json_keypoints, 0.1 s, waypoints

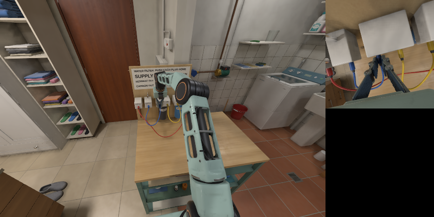R 751 33 240, 30 -1 -96, -1 -100 0, 13. Base. Head -9 35. Camera 4 122 743, 81 -12 -58, -15 -99 0
{"arm": {"points": [715.9, 34.1, 354.8, 751.5, 49.9, 240.1, 751.3, 16.8, 240.2]}, "base": [0.0, 0.0, 0.000], "head": [-0.151, 0.620]}

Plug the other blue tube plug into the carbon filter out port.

{"arm": {"points": [720.2, 34.3, 354.2, 757.9, 44.1, 240.2, 757.8, 24.1, 240.2]}, "base": [0.1, 0.1, 0.000], "head": [-0.150, 0.604]}
